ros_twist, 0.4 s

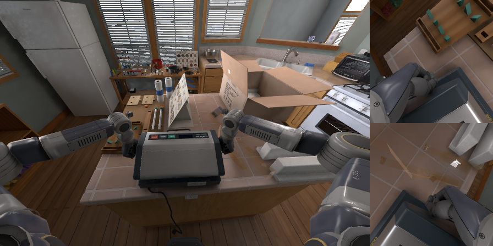R 529 -167 1015, 6 58 -81, 6 -82 -57, 0, tips 34 68 100, 21 43 63, 6 40 64, -10 37 59, -22 38 55. L 509 227 1016, 12 -57 -82, 2 -82 57, 0, tips 34 -68 100, 21 -42 63, 6 -40 64, -10 -38 59, -22 -38 54. Base. Head 0 41. Camera 118 0 1562, 75 0 -66, 0 -100 0

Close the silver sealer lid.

right_twist: {linear: {x: 0.013, y: 0.000, z: -0.027}, angular: {x: 0.00, y: 0.00, z: 0.00}}
right_gripper: {position: 0.000}
right_thumb: {thumb_x: 0.001, thumb_y: -0.008, thumb_z: 0.002}
right_index: {index_x: 0.000, index_y: 0.000, index_z: 0.000}
right_middle: {middle_x: 0.000, middle_y: 0.000, middle_z: 0.000}
right_ring: {ring_x: 0.000, ring_y: 0.000, ring_z: 0.000}
right_little: {little_x: 0.000, little_y: 0.000, little_z: 0.000}
left_twist: {linear: {x: 0.012, y: -0.001, z: -0.027}, angular: {x: 0.00, y: 0.00, z: 0.00}}
left_gripper: {position: 0.000}
left_thumb: {thumb_x: 0.000, thumb_y: 0.003, thumb_z: 0.002}
left_index: {index_x: 0.000, index_y: 0.000, index_z: 0.000}
left_middle: {middle_x: 0.000, middle_y: 0.000, middle_z: 0.000}
left_ring: {ring_x: 0.000, ring_y: 0.000, ring_z: 0.000}
left_little: {little_x: 0.000, little_y: 0.000, little_z: 0.000}
cmd_vel: {linear: {x: -0.001, y: 0.000}, angular: {z: 0.000}}
head: {pan: 0.00, tilt: 0.00}
